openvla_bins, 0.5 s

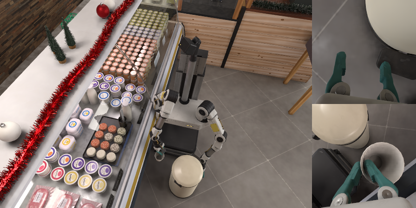R 46 378 1606, 30 78 55, -68 57 -46, 3. L 409 663 1966, -11 87 49, -80 -37 48, 72. Camera 2007, 3 -61 -79

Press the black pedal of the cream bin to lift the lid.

136 129 137 131 125 125 0 128 136 138 128 128 128 252
